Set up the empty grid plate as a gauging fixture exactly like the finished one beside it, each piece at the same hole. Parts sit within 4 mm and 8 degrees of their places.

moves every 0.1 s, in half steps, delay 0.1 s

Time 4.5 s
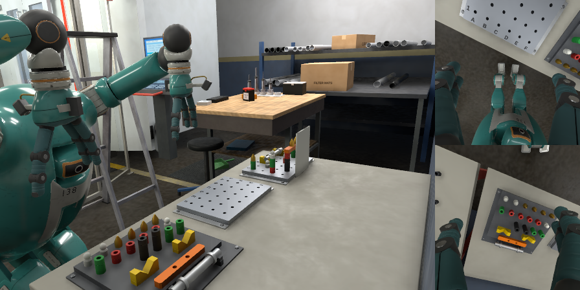C515 R427541385500600501520499598126t500425646i512574647m488574647e369498341 L472541462500600500480500402126t500575645i512426647m488426647e458494535

hold
B500501499
B502504497
B504508495
B505512492
B507515489
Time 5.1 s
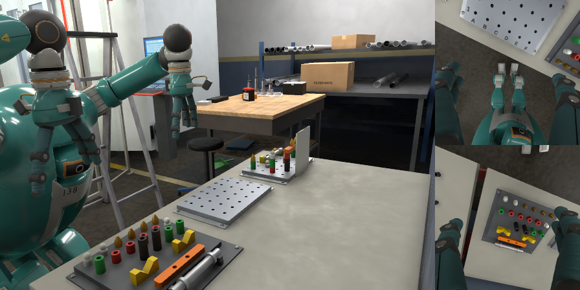C515 R427541386500600501521499598126t500425646i512574647m488574647e369498343 L473541462500600500479500402126t500575645i512426647m488426647e460494535

B509518486
B510522484
B511525482
B513528480
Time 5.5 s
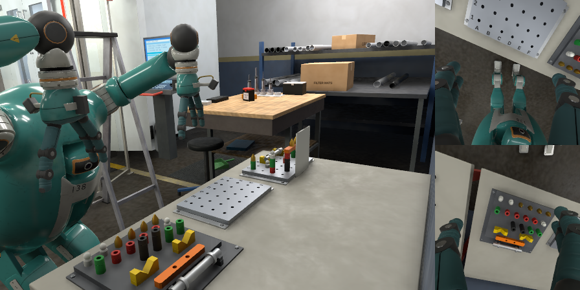C515 R429541390500600501525499597126t500425646i512574647m488574647e369498349 L478541464500600500475500403126t500575645i512426647m488426647e467494538

B514530478
B515532477
B516534476
B517535474
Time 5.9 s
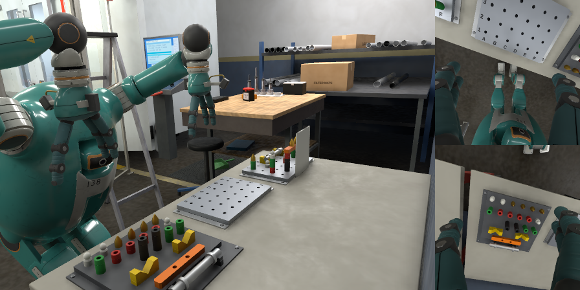C515 R432541397500600501531499595126t500425646i512574647m488574647e369498360 L486541468500600500468500405126t500575645i512426647m488426647e480494542

B518536473
B518537473
B518538473
B517538473
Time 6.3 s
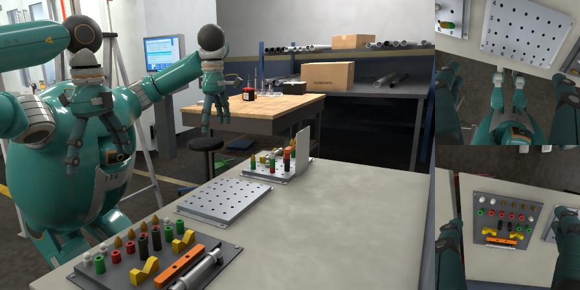C515 R436541405500600501539499592126t500425646i512574647m488574647e371498373 L495541471500600500461500408126t500575645i512426647m488426647e496494545

B517537473
B517535474
B517534475
B516533476
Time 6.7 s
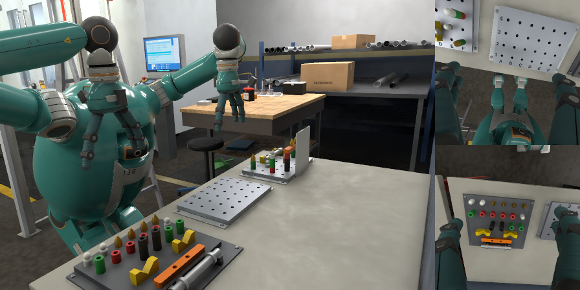C515 R441540413500600500546499589126t500425646i512574647m488574647e373498387 L506541474500600500453500412126t500575645i512426647m488426647e512494548

B514531477
B513529479
B512526481
B511523483
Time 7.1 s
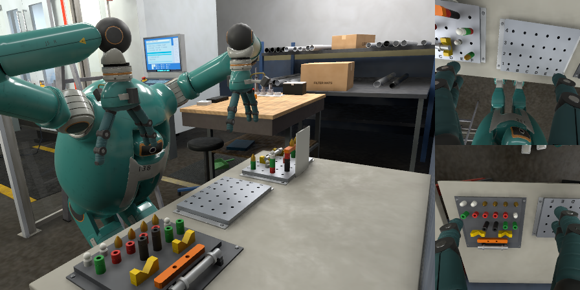C515 R446540419500600500553499585126t500425646i512574647m488574647e376498398 L514541476500600500447500415126t500575645i512426647m488426647e526494549

B509520486
B508517488
B506513490
B504510493
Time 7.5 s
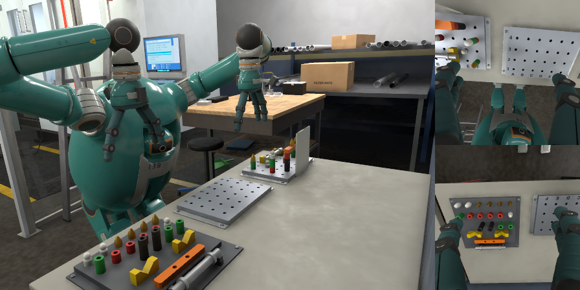C515 R449541423500600500556499583126t500425646i512574647m488574647e378498405 L520541476500600500443500418126t500575645i512426647m488426647e535494549

B503506496
hold
hold
hold
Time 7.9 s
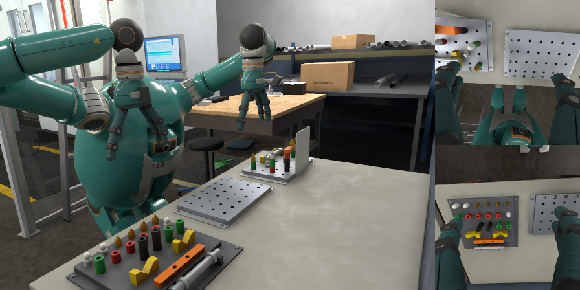C515 R450540424500600500558499582126t500425646i512574647m488574647e379498407 L522541476500600500442500418126t500575645i512426647m488426647e538494549

hold
hold
hold
hold
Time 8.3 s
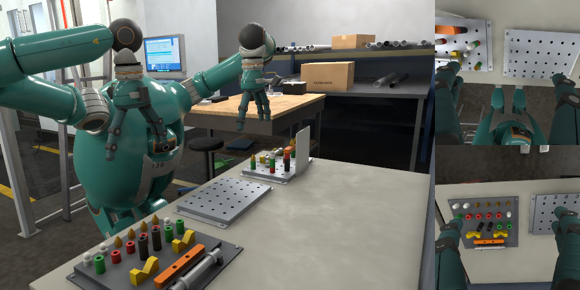C515 R450541424500600501558499582126t500425646i512574647m488574647e379498407 L522541476500600500442500418126t500575645i512426647m488426647e538494549

R499500497t500501500i500499500m500499500
R496504485t500509500i500491500m500491500 L503500508500494500500
R493510471t500512500i500488500m500488500 L509498519500488500500
R490514463t500511500i500489500m500489500 L512498532500480500500
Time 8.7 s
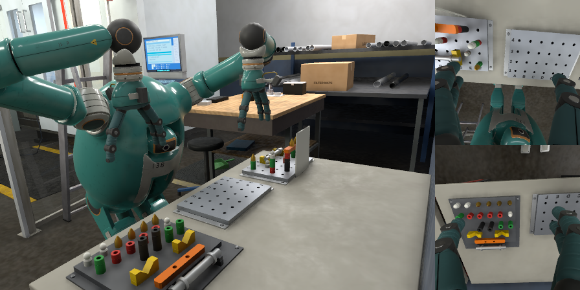C515 R450541422500600501557499582120t500431646i512568647m488568647e379499407 L523541477500600500445500417126t500575645i512426647m488426647e538494549

R489514460t500508499i500490499m500490499 L517496540500474500500
R490516458t500506500i500489500m500489500 L522496549500468500500
R490516458t500506500i500489500m500489500 L524496554500464500500
R489516460t500506500i500488500m500488500 L523496556500464500500
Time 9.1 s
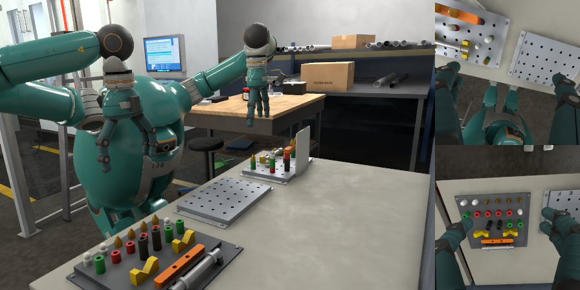C515 R447545413500600501558499582095t500441646i512554647m488554647e375501407 L527540487500600500464500407126t500575645i512426647m488426647e541493558

R489516460t500507500i500489500m500489500 L524494559502464501500
R489518460t500508500i500489500m500489500 L524494559502464501500
R489518460t500509500i500488500m500488500 L525494557500464500500e498494560
R491518461t500509500i500488500m500488500 L523496556500462500500
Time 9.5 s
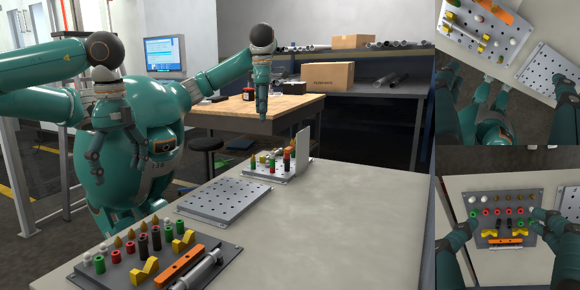C515 R445548404501600501558499582074t500450646i512541647m488541647e372504407 L532539500500600500491500400126t500575645i512426647m488426647e542493571

R491518461499500502500t500509500i500488500m500488500 L523496556502462501500
R490520463t500508500i500488500m500488500 L525494557502464501500
R490522463t500511500i500487500m500487500 L525494557500464500500
R490522463t500512500i500494500m500494500 L525496557500464500500
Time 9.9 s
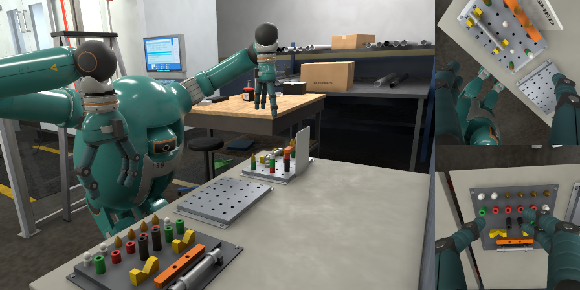C515 R443553396500600501558499582049t500461646i512526647m488526647e371505408 L538538512500600500520500402126t500575645i512426647m488426647e541493584

R488524462t500512500i500494500m500494500 L525496557500464500500
R490524463t500513500 L525496557502464501500
R491526466t500504499i500495499m500495499 L524496559502462501500
R491528466497500501500t500513495i500488496m500488496 L523496558500462500500e483504549
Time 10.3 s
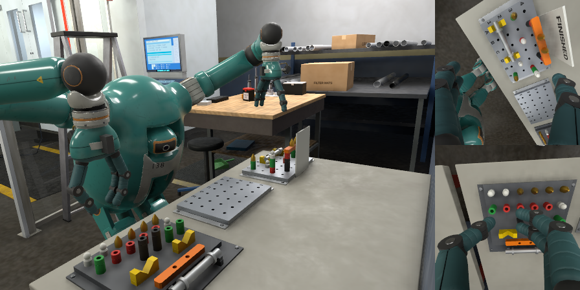C515 R441558387500600501558499582026t500476646i512519647m488519647e370507408 L544537525500600500546500411126t500575645i512426647m488426647e539495597

R492530468t500503499i500499499m500499499 L523494556500464500500e481502548
R492532473t500511497i500495498m500495498 L525494557500464500500
R492534473t500499502i500506502m500506502 L526496555502464501500
R494538478t500498502 L520498548502468501500
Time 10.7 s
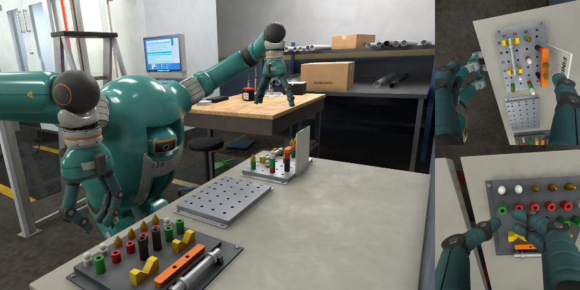C515 R439565381500600500558500582012t500484643i512513645m488513645e370507407 L549536538500600500569500428126t500575645i512426647m488426647e535496608

R496538483 L515496540500476500500
R497532492 L510498526501484498500
R499522497 L507498514501490498500
R500512500
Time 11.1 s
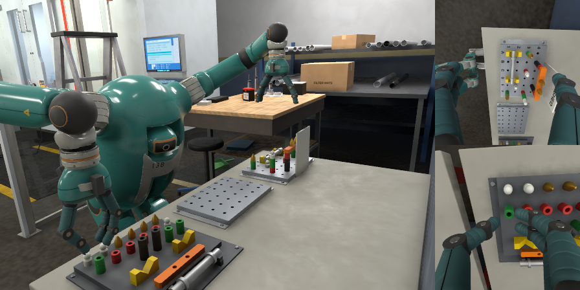C515 R438572378500600500558500582020t500481645i512518647m488518647e370508407 L552535545500600500580500441126t500575645i512426647m488426647e533498614

L502500501
hold
hold
R503506499
R503512497
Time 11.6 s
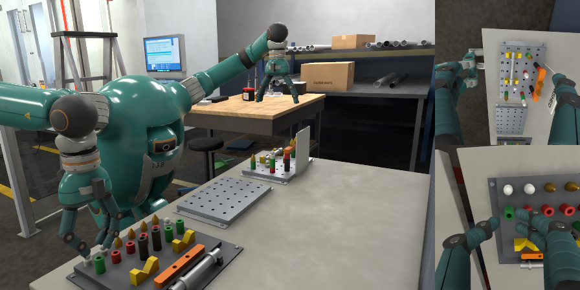C515 R438573378500600500558500582021t500481645i512518647m488518647e370508407 L553535545500600500581500441126t500575645i512426647m488426647e532498614

R503518499
R500520500
R500520500
R500520500
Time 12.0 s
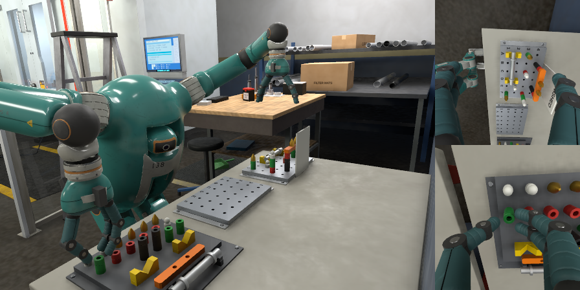C515 R438577377500600500558500582021t500481645i512518647m488518647e371508406 L553535545500600500581500441126t500575645i512426647m488426647e532498614

R500518500
R500514500
hold
hold
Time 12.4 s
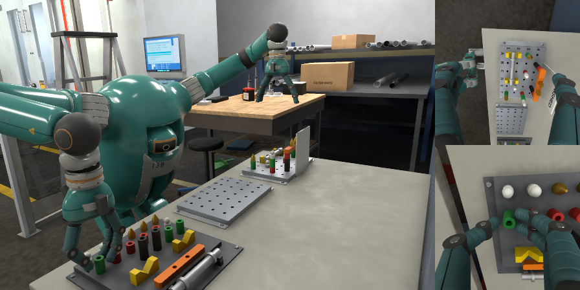C515 R439581377500600500558500582021t500481645i512518647m488518647e372508406 L553535545500600500581500441126t500575645i512426647m488426647e532498614

Rt500504500i500496500m500496500
R500500500t500505500i500495500m500495500
Rt500505500i500495500m500495500
Rt500505500i500495500m500495500
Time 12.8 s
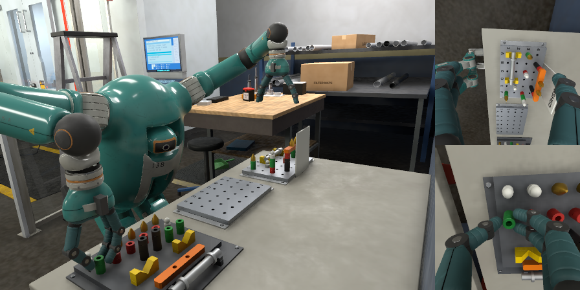C515 R439581377500600500558500582014t500484645i512515647m488515647e372508406 L553535545500600500581500441126t500575645i512426647m488426647e532498614

Rt500505500i500495500m500495500
Rt500499500i500495500m500499500
Rt500503499i500498499m500497499
Rt500507497i500496498m500495498
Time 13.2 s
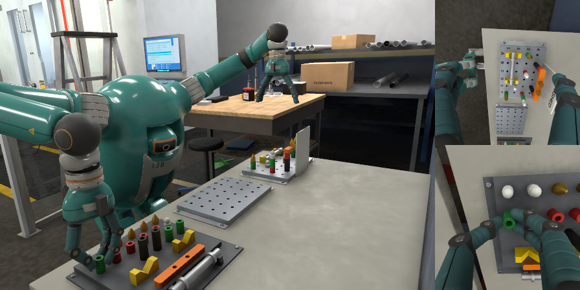C515 R439581377500600500558500582010t500485646i512512647m488513647e372508406 L553535545500600500581500441126t500575645i512426647m488426647e532498614

Ri500497498
Rt500508497i500496498m500494498
Ri500495498
hold
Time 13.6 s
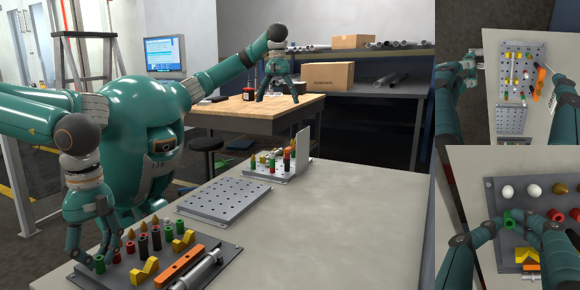C515 R439581377500600500558500582008t500487645i512512647m488513647e372508406 L553535545500600500581500441126t500575645i512426647m488426647e532498614

hold
R500484500
R501466503
R509450515500506500500
R519442532500512500500
